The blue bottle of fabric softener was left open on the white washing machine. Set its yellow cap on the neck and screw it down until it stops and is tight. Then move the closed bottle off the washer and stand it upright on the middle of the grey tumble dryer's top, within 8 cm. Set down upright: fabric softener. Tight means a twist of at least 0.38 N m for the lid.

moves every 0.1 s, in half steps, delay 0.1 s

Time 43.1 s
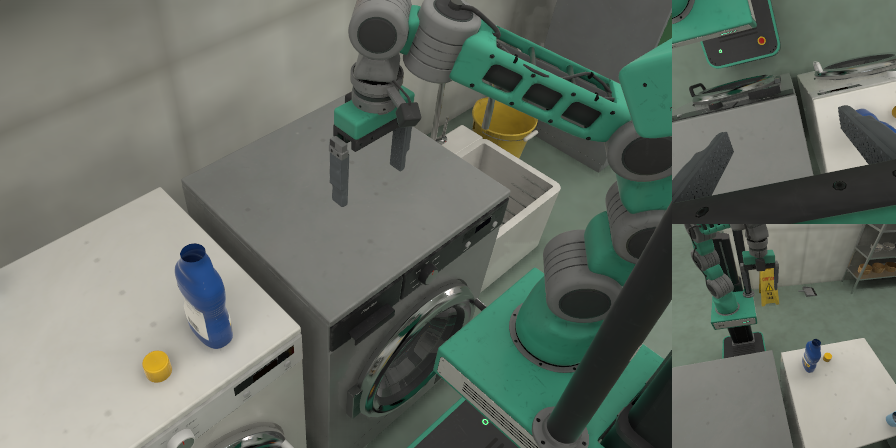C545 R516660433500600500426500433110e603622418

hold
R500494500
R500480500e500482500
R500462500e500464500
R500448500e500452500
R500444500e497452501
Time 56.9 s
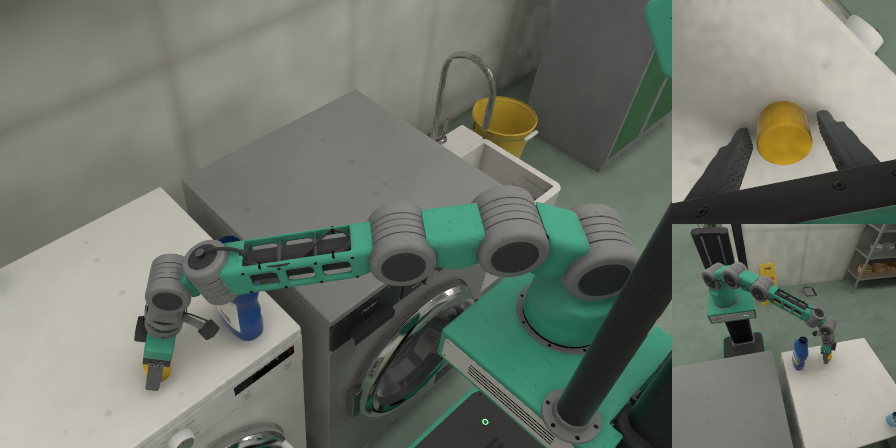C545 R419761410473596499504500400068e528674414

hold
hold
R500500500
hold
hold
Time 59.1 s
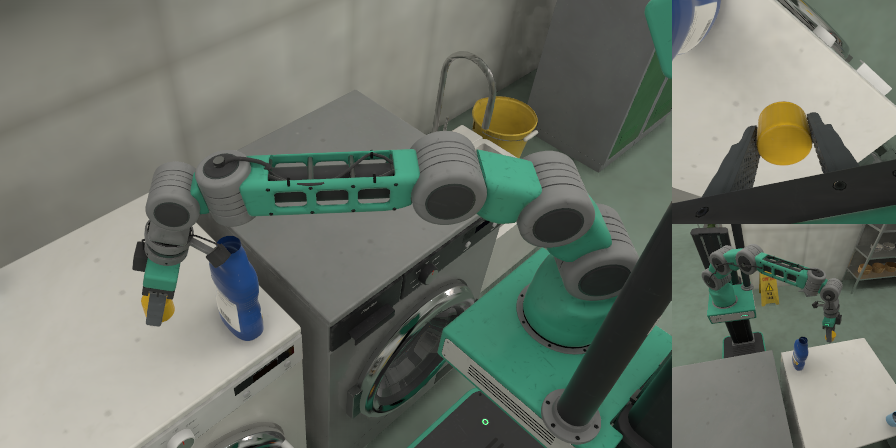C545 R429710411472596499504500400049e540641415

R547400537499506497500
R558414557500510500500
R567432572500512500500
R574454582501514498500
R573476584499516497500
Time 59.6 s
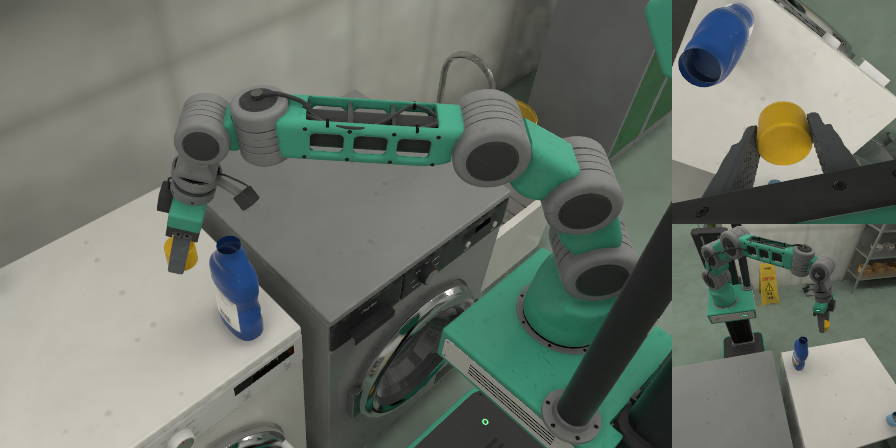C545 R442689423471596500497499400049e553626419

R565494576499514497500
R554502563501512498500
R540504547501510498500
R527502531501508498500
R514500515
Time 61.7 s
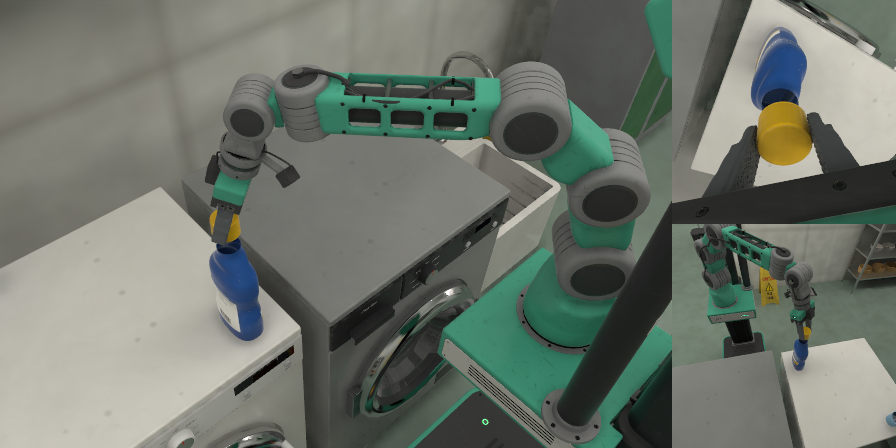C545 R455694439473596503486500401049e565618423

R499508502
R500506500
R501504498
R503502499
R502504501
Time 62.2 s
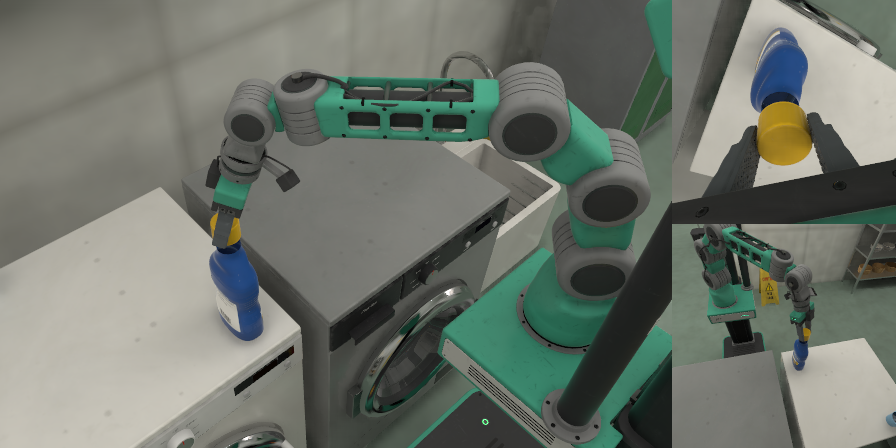C545 R455696439473596503486500401049e565619423

R502506501
R500510500
R500500500
hold
hold
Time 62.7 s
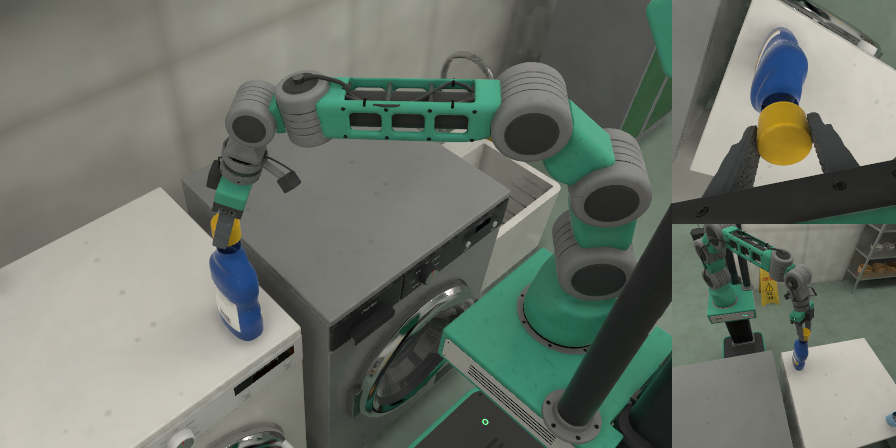C545 R455696439472596504486500401049e565619423

hold
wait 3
R501496503
R499492504
hold
R497498501
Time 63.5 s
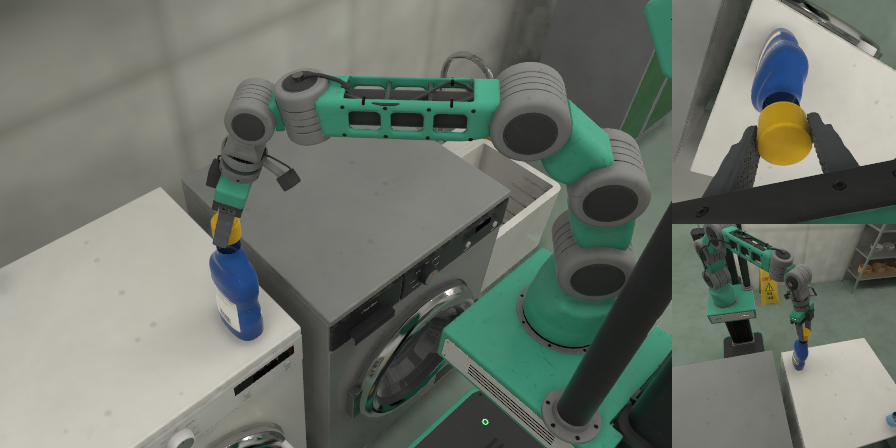C545 R455695439473596503486500401049e565618423

R497504501
R497506501
R500506500
R501504498
R502502497
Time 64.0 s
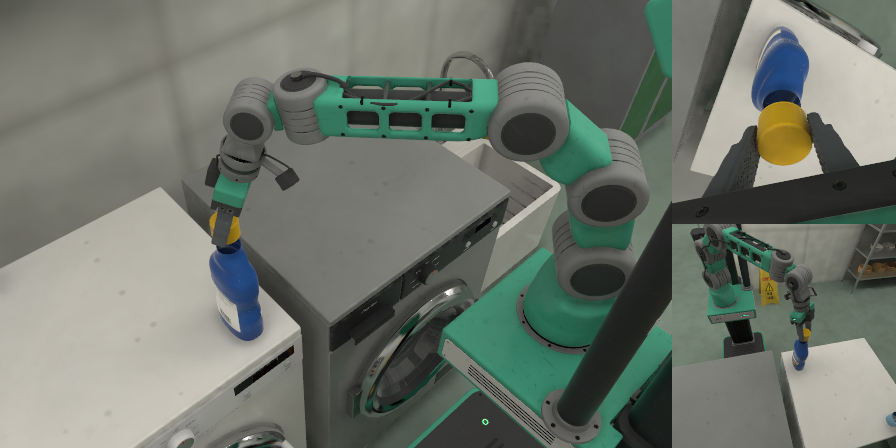C545 R455696440473596503486500401049e565619424

hold
R503500499
R503500502
hold
R501502503
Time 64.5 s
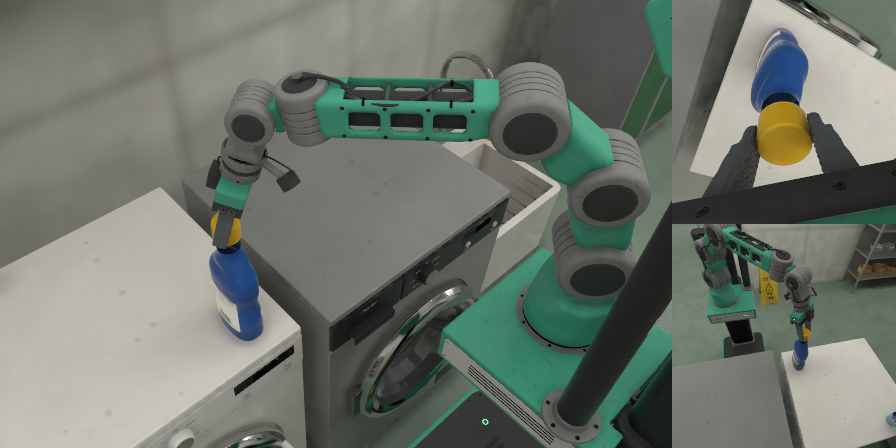C545 R455696439473596503486500401049e565619423

R497504501
R497506501
R498510499
R500512500
R500514500
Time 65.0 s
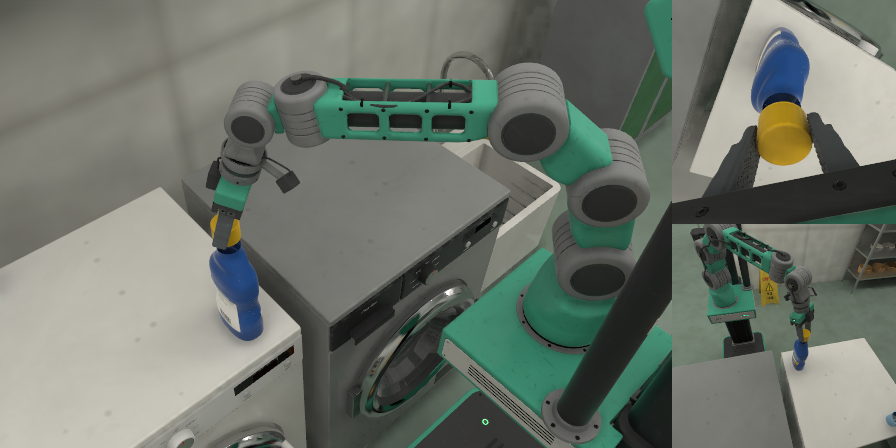C545 R455697439473596503486500401049e565619423

R500512500
R502514501
R502514501
R502514501
R500512500
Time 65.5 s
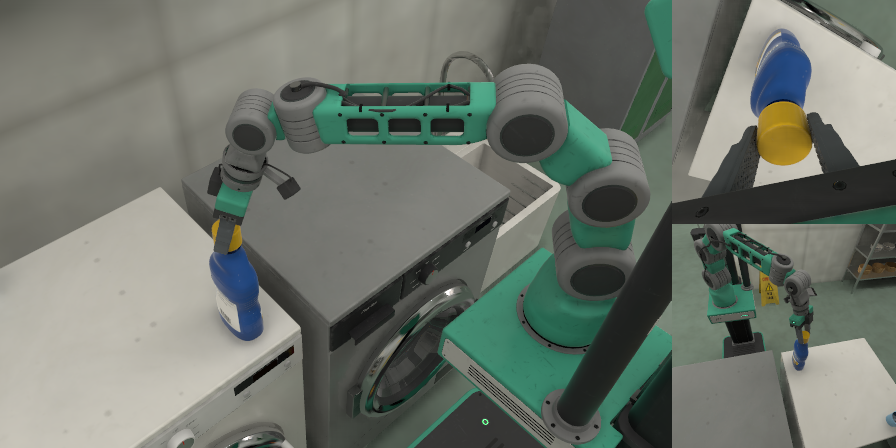C545 R455700439473596503486500401049e564619424

R500512500
R500512500
R501512498
R501512498
R500500500
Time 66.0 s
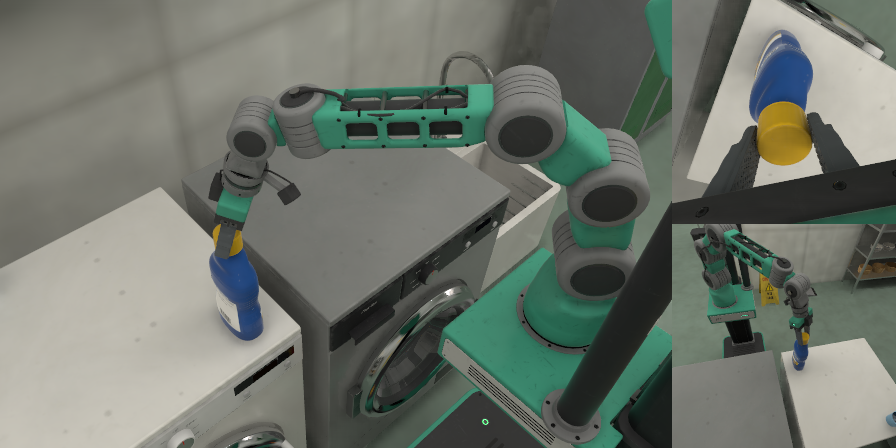C545 R455703439473596503486500401049e564620424

hold
hold
hold
hold
hold
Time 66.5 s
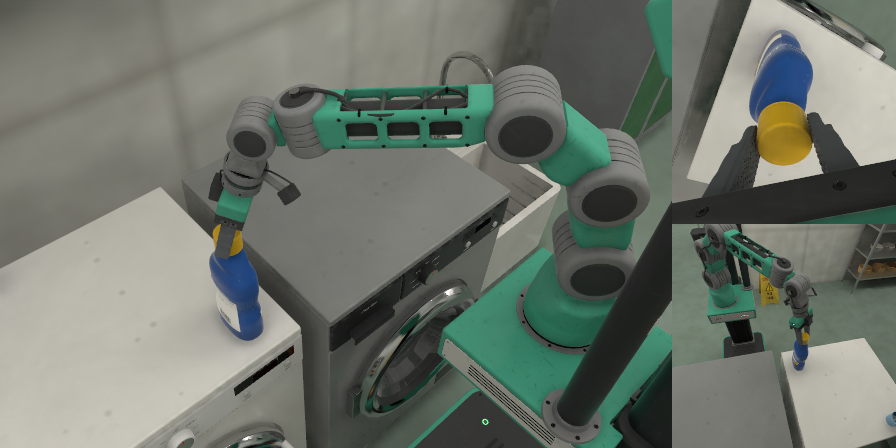C545 R455703439473596504486500401049e564620424

R502500501500500500515
hold
hold
hold
hold
hold
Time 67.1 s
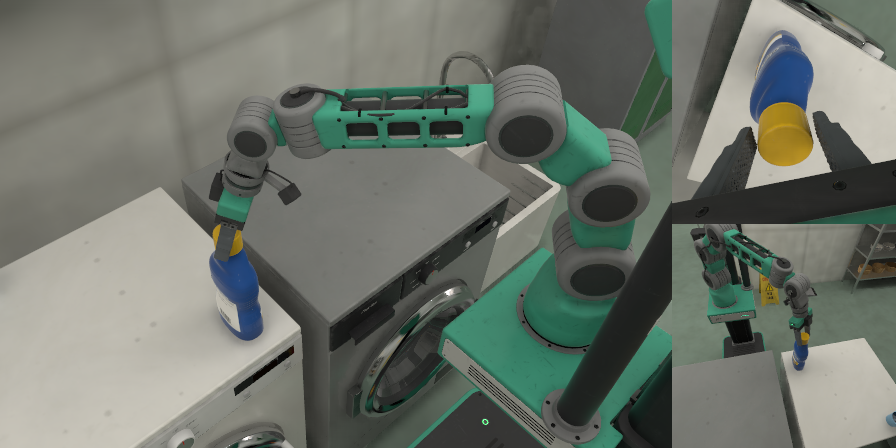C545 R455703440473596503486500401064e564620424

R500500500499500497500
R501500498500500493500
R501500498497500486500
R503500499497500479500
R504502501496500473500
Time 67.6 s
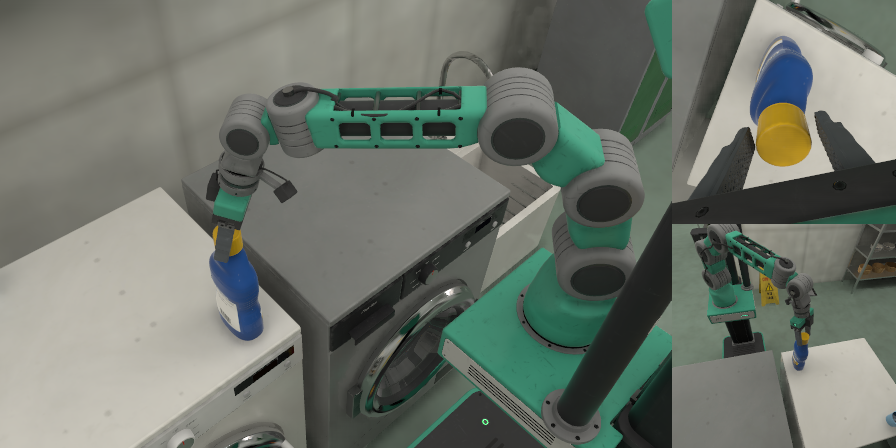C545 R455703439477597503486500401064e562621424

R504502498498500472500
R504502498495500475500
R503500499496500481500
R502500501499486487500
R500500500502448494500
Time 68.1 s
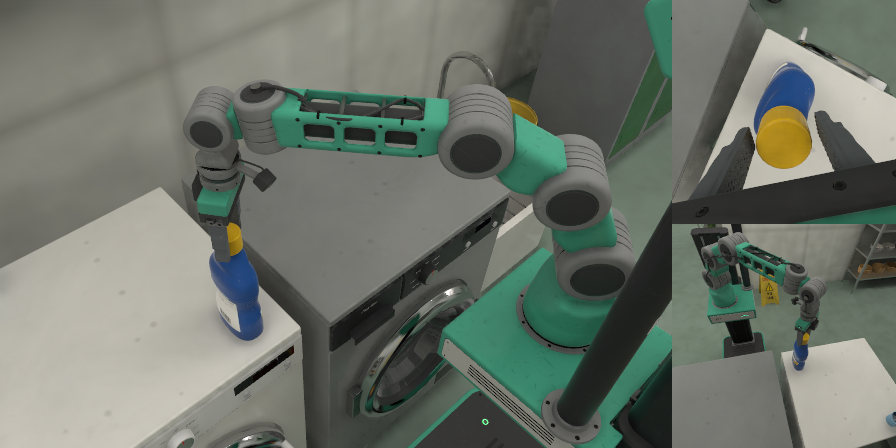C545 R456703439498600500487500401064e550629426

R501502498501414498500
R500500500500396500500
R502500501500394500500
R499500502500392500500
R499500502500392500500
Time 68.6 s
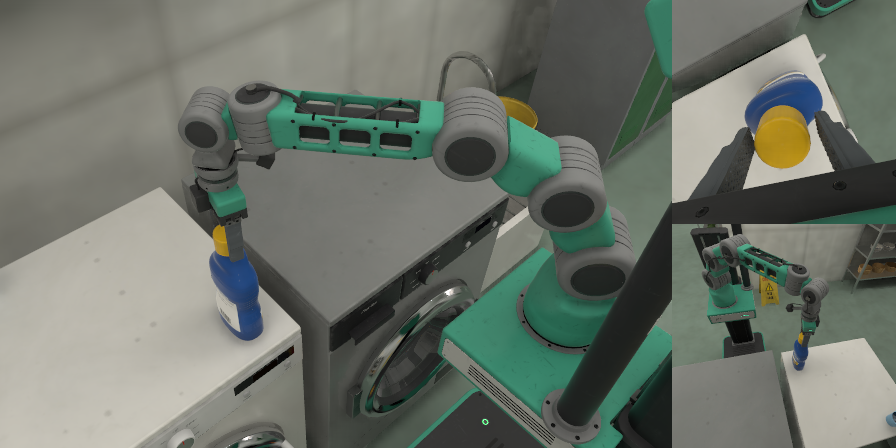C545 R456703439500600500556500417064e548630426

R501500503500392500500
R500500500500392500500
R500500500500392500500
R500500500500392500500
R500500500500392500500
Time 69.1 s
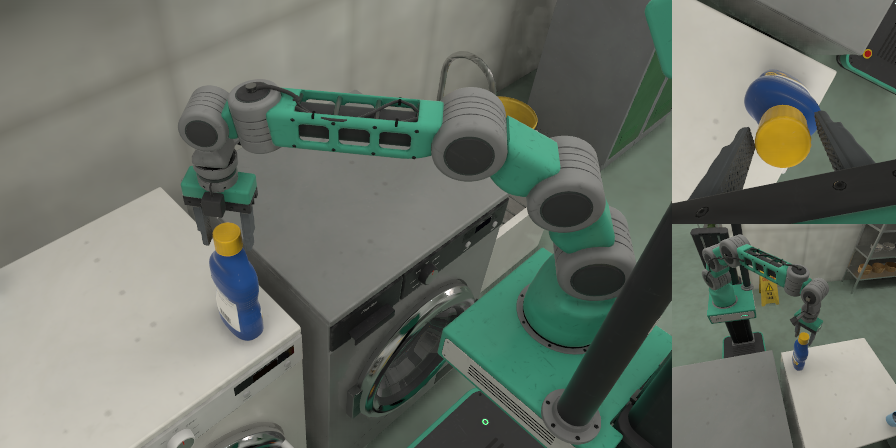C545 R456703439500600500600500492064e548630426

R500500500500392500500
R500500500500394500500
R500500500500392500500
R500500500500392500500
R500500500500406500500
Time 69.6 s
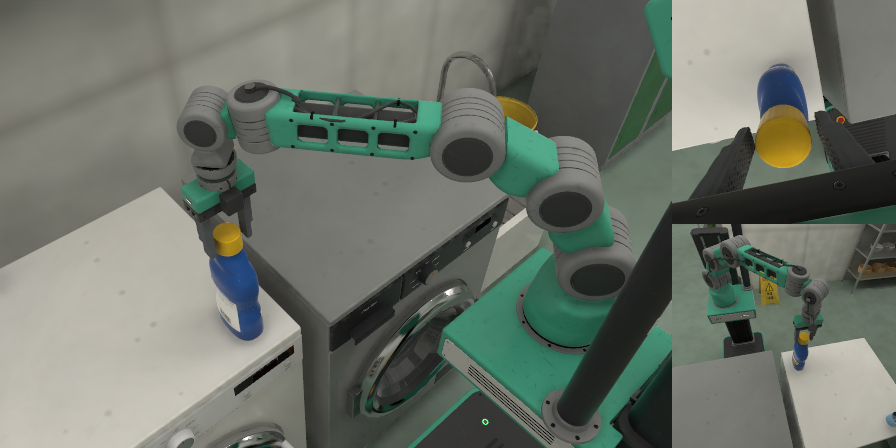C545 R456703439501600500568500573064e548631426

R500500500500444500500
hold
hold
R500500500499500502500
hold
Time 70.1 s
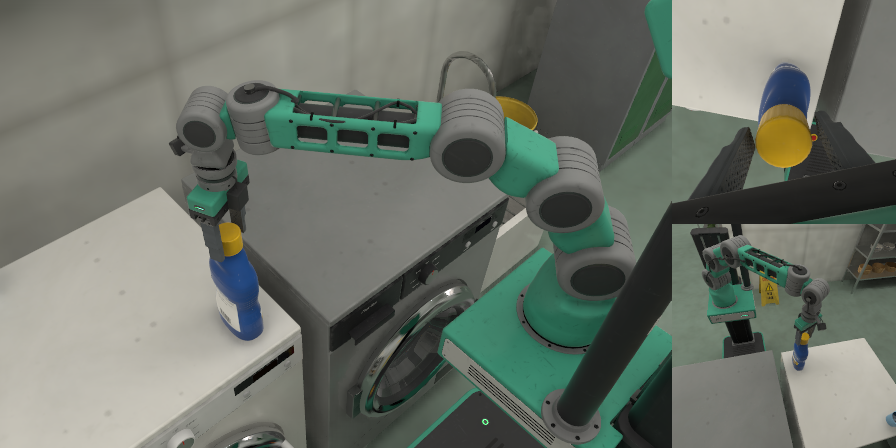C545 R456703439501600500540500592064e548631426

hold
hold
R500500500500500500464
hold
hold
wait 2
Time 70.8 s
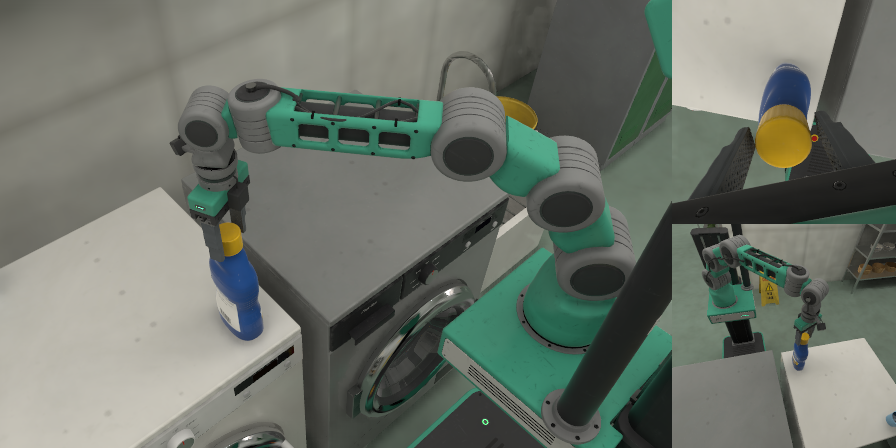C545 R456704439500600500540500592061e548631426

hold
hold
hold
R500500500500516500500
R500506500500558500500
R500512500500598500500
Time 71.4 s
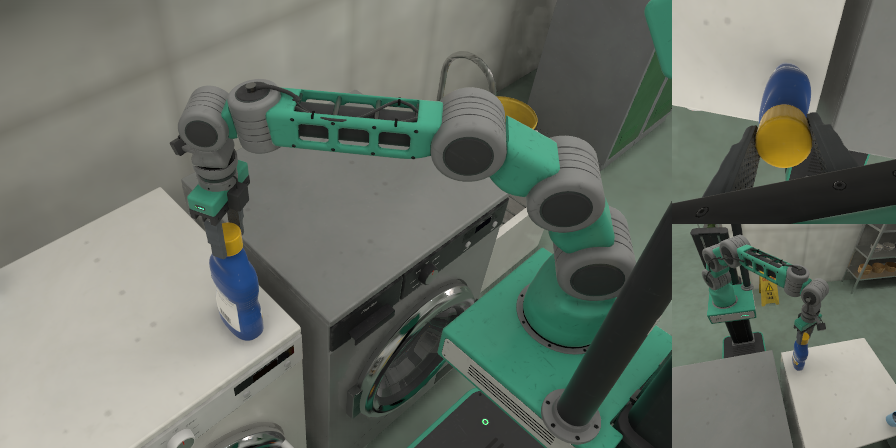C545 R456704439500600500540500592048e548631426

R501518503500618500500
R501524503501622498500
R502530501501622498500
R500536500500624500500
R502540501498622499500
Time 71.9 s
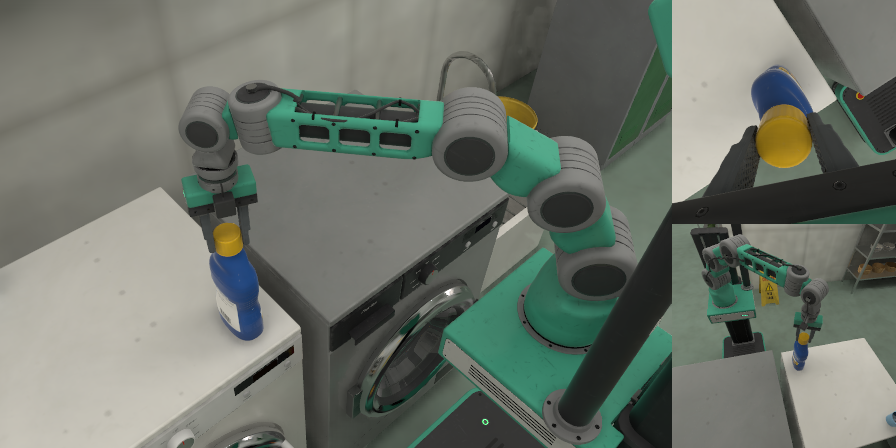C545 R456704439500600500594500533048e548630426

R502546501498624499500
R502550501498624499500
R502552501499622497500
R502552501499622497500
R502554501499624497500
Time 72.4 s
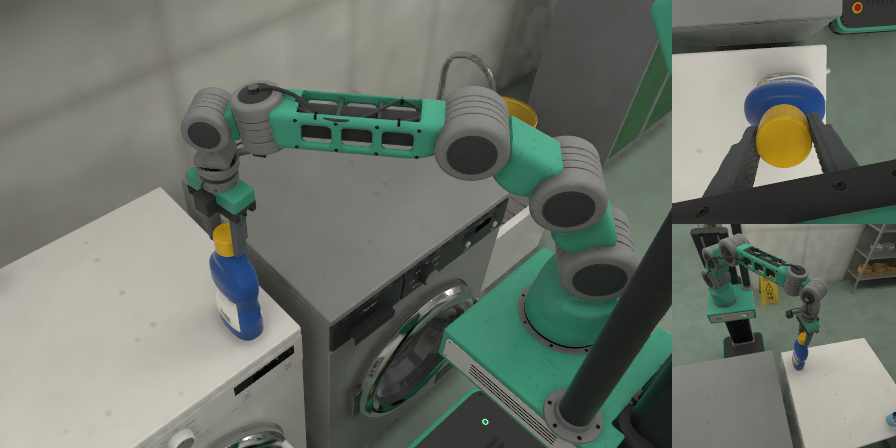C545 R456704439498600500572501431049e548630426

R502554501498624496500
R502554501498624496500
R502554501498624496500
R503554502499622494500
R503554499498622496500
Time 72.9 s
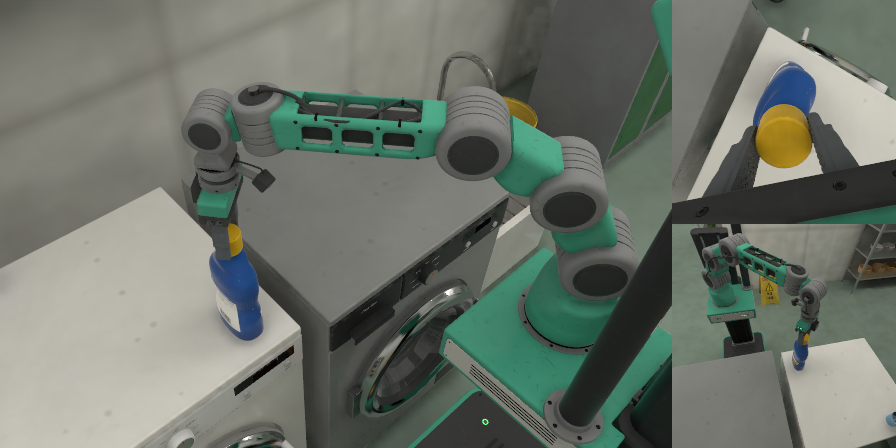C545 R456704439497600500479500402048e548630426

R503554499496622495500
R503554499496622495500
R503554499496624495500
R502554501498624496500
R502554501498624496500
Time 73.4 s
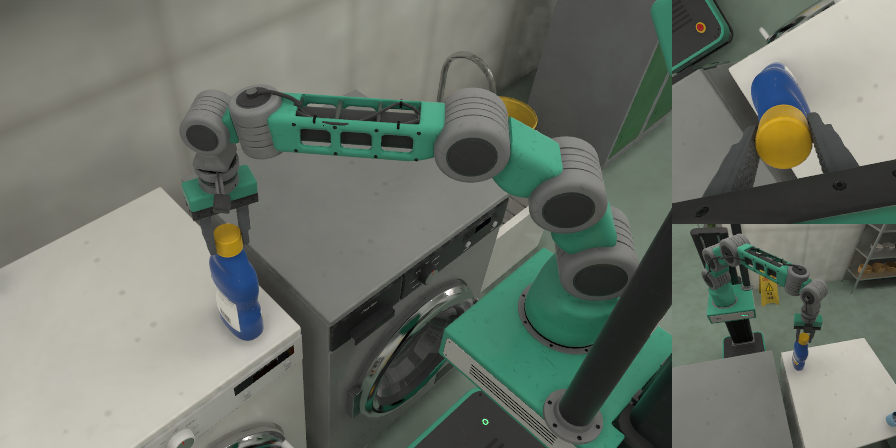C545 R456705439498600501406499466049e548630425

R502554501497622498500
R502554501497610498500
R503554499497580498500
R503556499499550497500
R502556501499530497500
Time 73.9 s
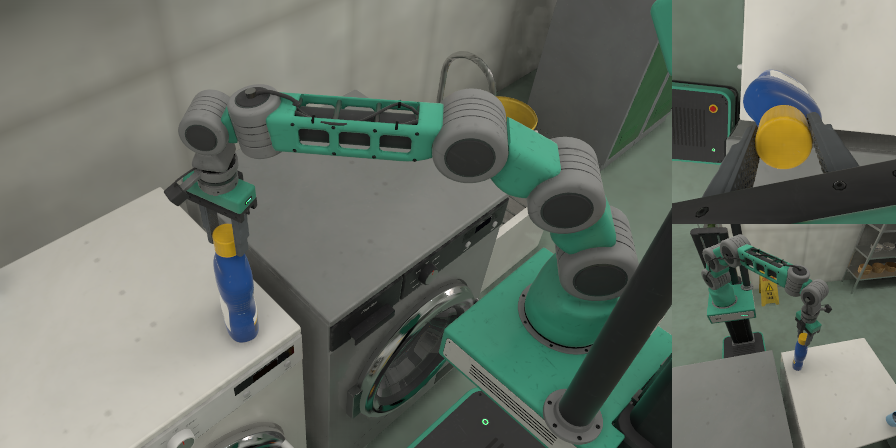C545 R456705439499600501415499552048e547631426

R502556501499522497500
R502556501499520497500
R502556501499518497500
R503554499499514497500
R503556499499510497500
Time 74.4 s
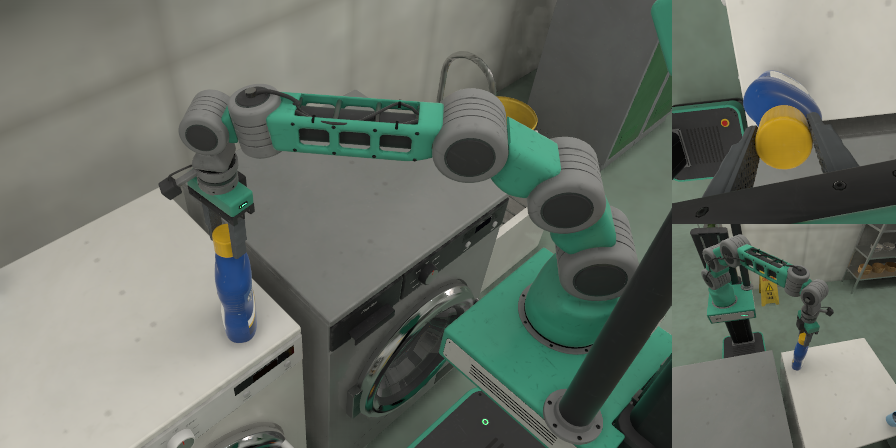C545 R456705439499600501425499566048e547631426

R503556499499510497500
hold
R502556501499508497500
R502556501499508497500
hold
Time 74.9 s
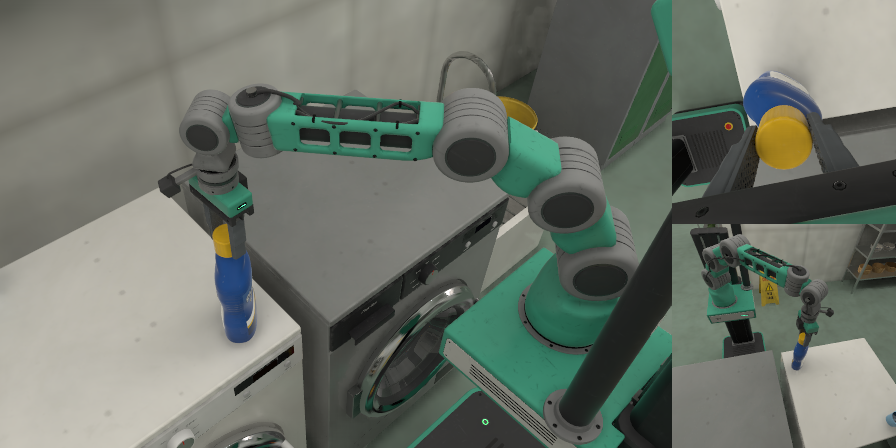C545 R456705439499600501429499571048e548631426

hold
R502538501
R502520501
R502502501
R502486501499502497500
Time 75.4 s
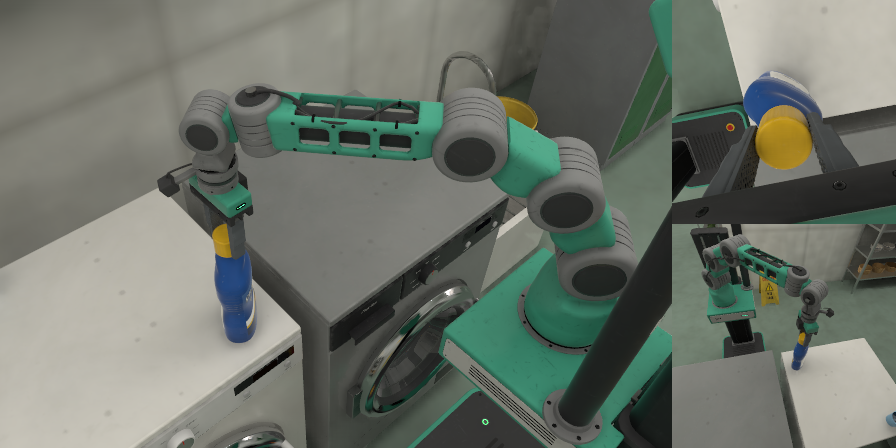C545 R456705439499600500431499572048e548630426

R502474501
R502464501
R500468500
R503478499
hold
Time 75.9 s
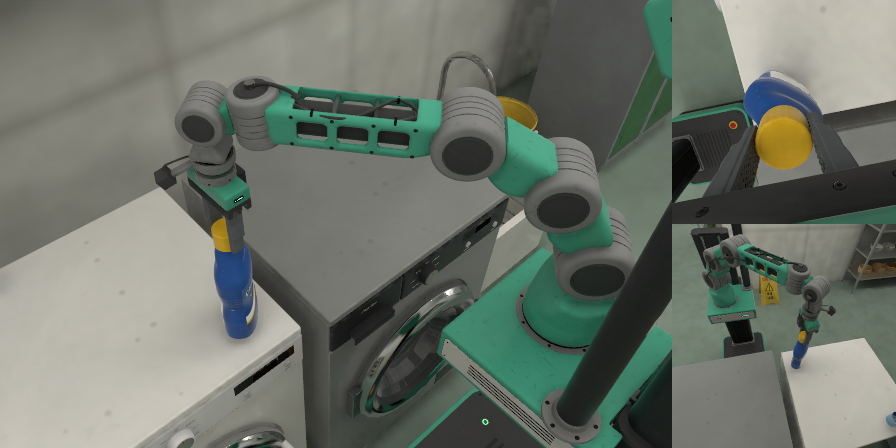C545 R456701439500600500432500573048e548630426

hold
hold
hold
R509496518500504500500
R521496541500508500500
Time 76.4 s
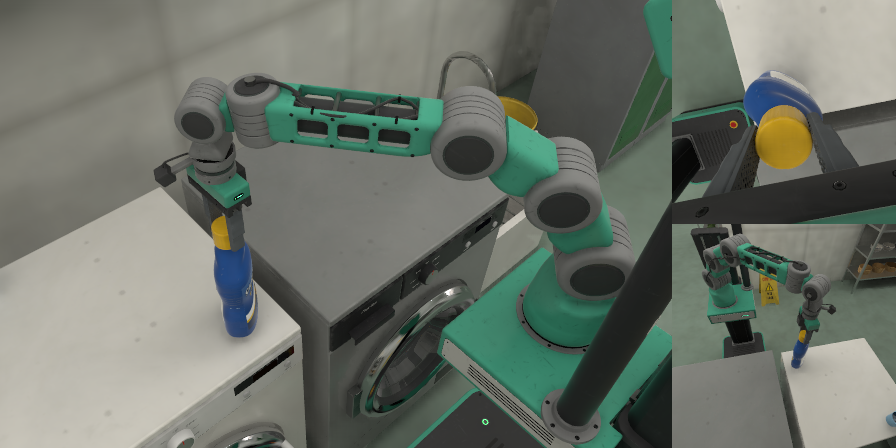C545 R456700439500600500432500573048e548630426

R534494567500512500500
R544494581500516500500
R555494593501520498500
R560496604501524498500
R562494611501526498500
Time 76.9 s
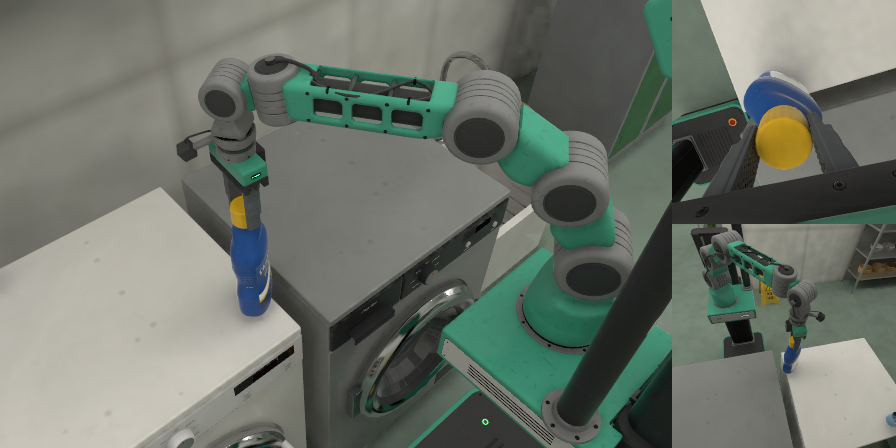C545 R464700454500600500440500580048e554626431

R560494611500526500500
R558494610502526501500
R559496608500524500500
R559492608501524498500
R559490613501526498500
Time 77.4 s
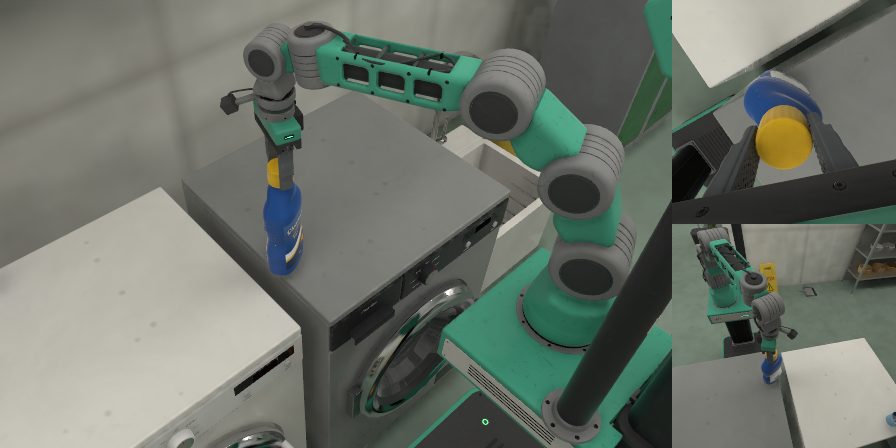C545 R478700481500600500458500591048e561623439

R559490613503526499500
R559492613502526501500
R559492613500524500500
R556492613500524500500
R559492613501524498500
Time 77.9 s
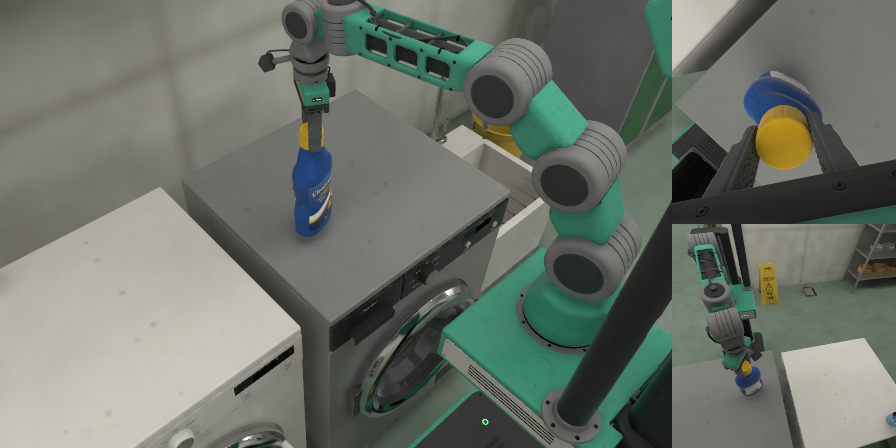C545 R492699508500600500478500598048e564625450

R560492611503524499500
R559494606503522499500
R552496594502520501500
R543504575500516500500
R533512554500512500500
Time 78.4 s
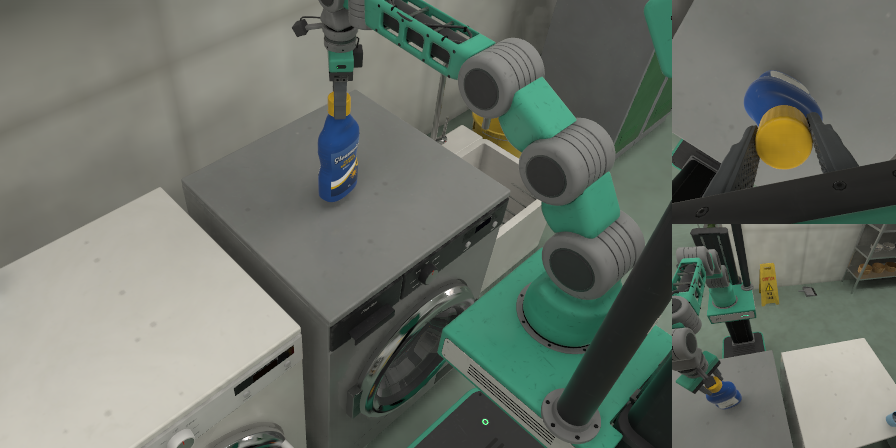C545 R506699534500600500497500600048e566632463

R520520531
R508522510
R503520499
R501518498
R501510498
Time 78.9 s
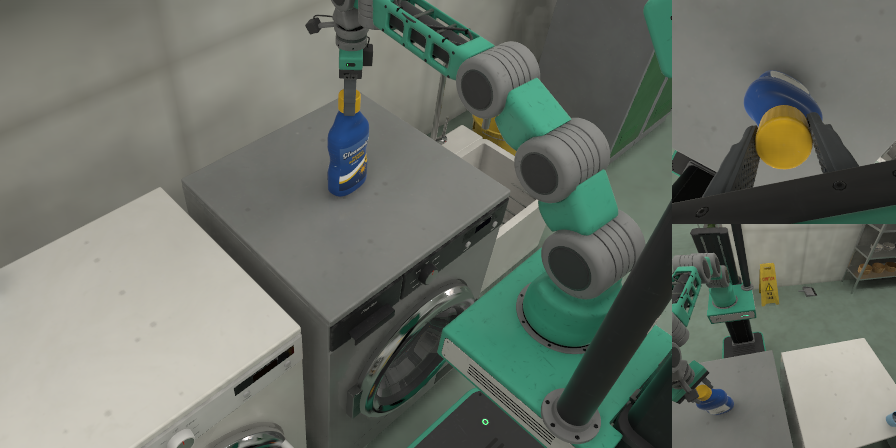C545 R510704541500600500502500600048e566636467

hold
hold
hold
R500496500
hold
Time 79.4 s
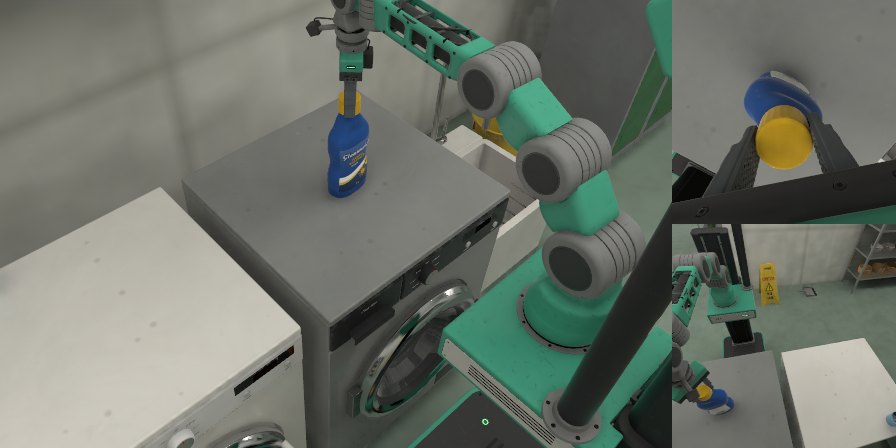C545 R510705541500600500502500600048e566636467

hold
hold
R500494500
hold
hold
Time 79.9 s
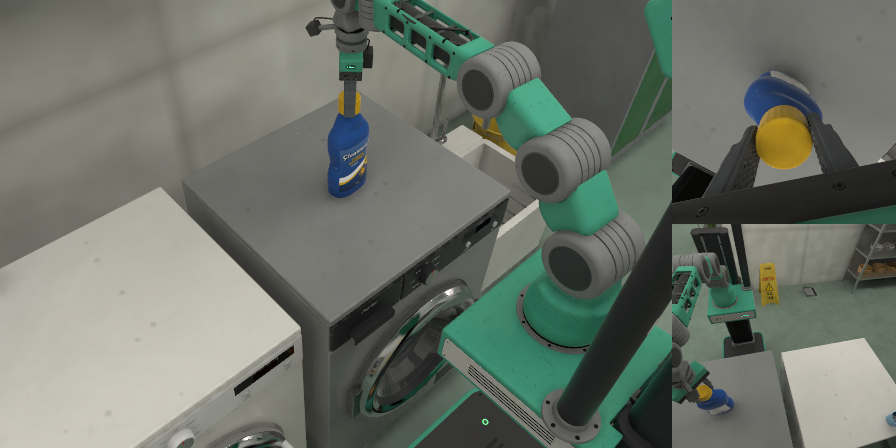C545 R510705541500600500502500600048e566636467

R501494498
R501494498500500500532
R501500498
hold
hold
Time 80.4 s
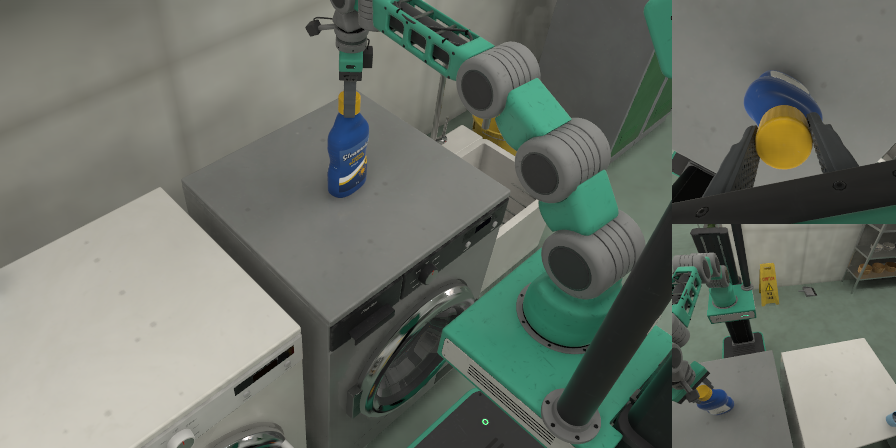C545 R510705541500600500502500600048e566636467

hold
hold
hold
hold
R500500500500500500507
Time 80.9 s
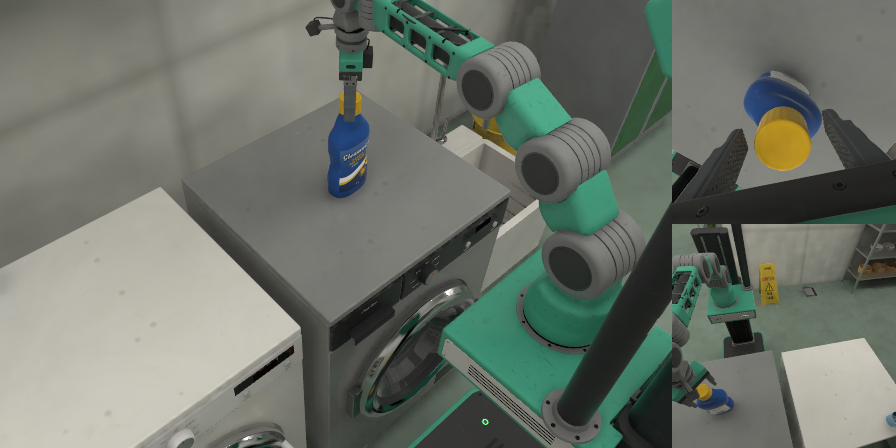C545 R510705541500600500502500600080e566636467

R500490500
R500474500500500500514
R505446496
R511422488500500500511
R525416471
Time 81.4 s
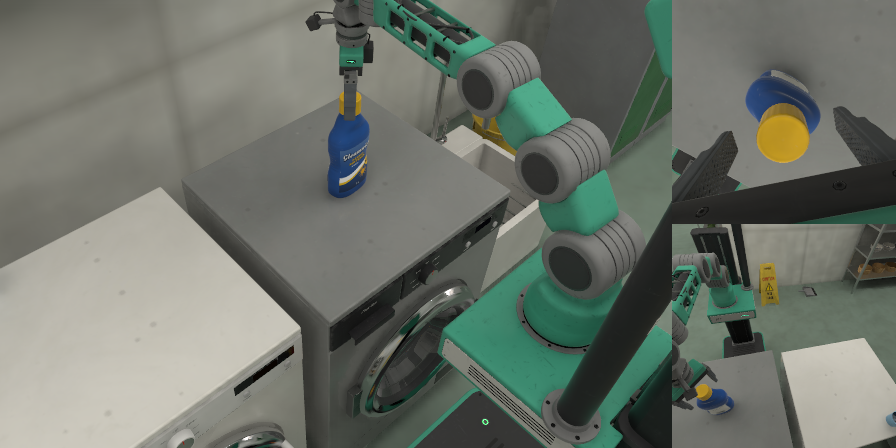C545 R510702541500600500502500600100e566635467

R542438446
R550460435500500500503
R546472440
R531482458
R515492479
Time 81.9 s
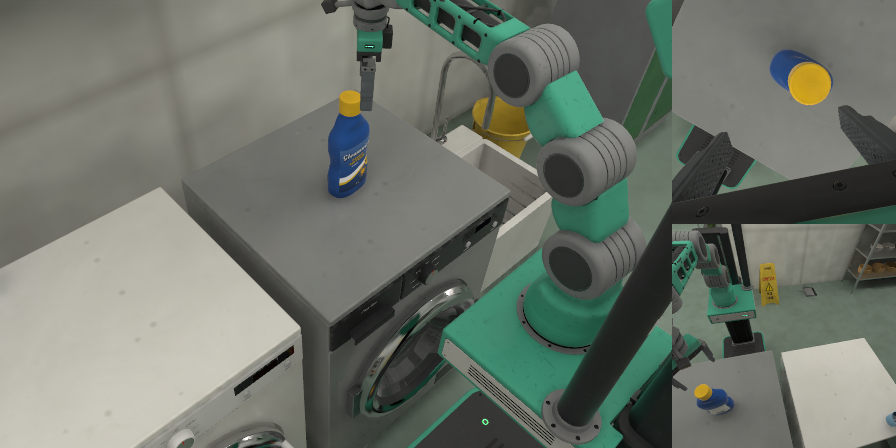C545 R519686530500600501502499600110e575621455

hold
hold
hold
hold
hold
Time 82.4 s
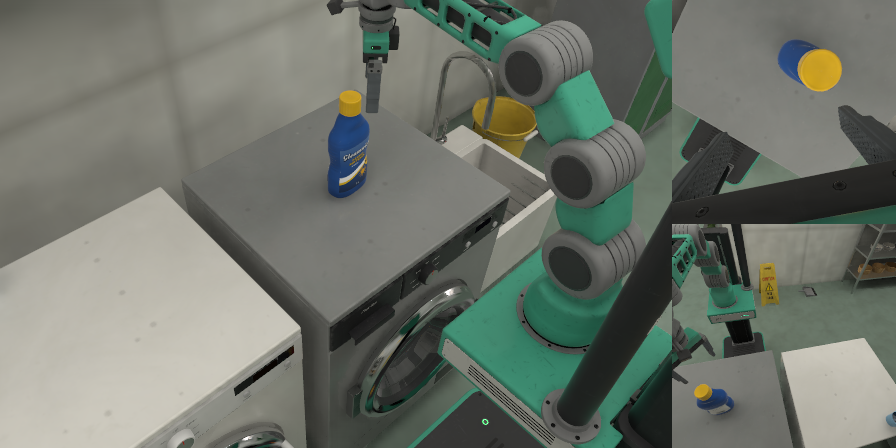C545 R521685527500600500502500600110e577619453

hold
hold
hold
hold
hold
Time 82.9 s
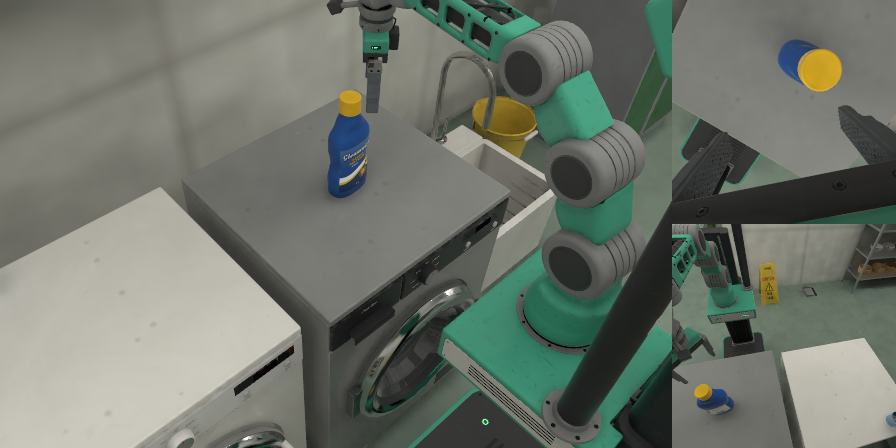C545 R521685527500600500502500600110e577619453

hold
hold
hold
hold
hold
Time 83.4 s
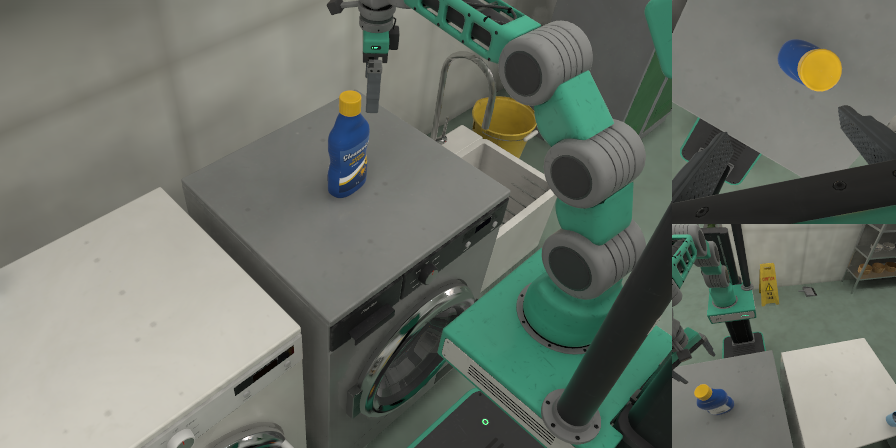C545 R521685527500600500502500600110e577619453

done
